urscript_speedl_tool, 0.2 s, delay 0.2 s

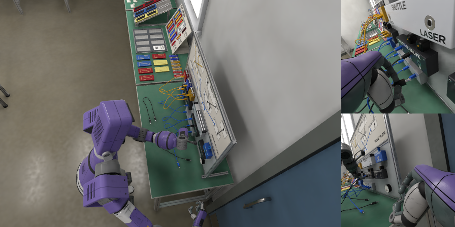R 268 1456 237, -26 50 82, 72 -47 51, 12, tips 18 28 106, 18 66 108, 6 43 74, -10 40 66. L 234 1431 684, 26 96 12, 7 11 -99, 0, tips 17 -36 105, 19 -57 108, 6 -45 62, -10 -44 55. Base. Camera 1576, 7 85 52, 100 -8 0

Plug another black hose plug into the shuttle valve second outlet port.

speedl(in_tool([0.000, 0.000, 0.000, 0.00, 0.00, 0.00]), a=5) # right
rq_move(223) # right
set_thumb([0.000, 0.000, 0.000]) # right
set_index([0.000, 0.000, 0.000]) # right
set_middle([0.000, 0.000, 0.000]) # right
set_ring([0.000, 0.000, 0.000]) # right
speedl(in_tool([0.043, -0.026, 0.021, 0.04, 0.02, -0.23]), a=5) # left
rq_move(254) # left
set_thumb([0.000, -0.005, -0.002]) # left
set_index([-0.001, 0.002, -0.006]) # left
set_middle([0.000, 0.000, 0.000]) # left
set_ring([0.000, 0.000, 0.000]) # left
set_base([0.000, 0.000, 0.00])
